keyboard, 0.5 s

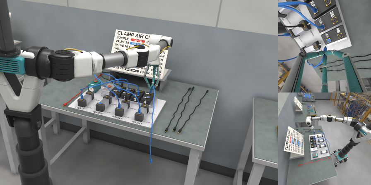R 118 809 1534, -3 97 -24, 97 9 24, 3, tips 0 -7 201, 6 3 199, -8 5 201. Base. Camera 1803, 2 48 87, 100 -5 0

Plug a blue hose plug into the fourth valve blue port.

> a10 f9 w17 x3
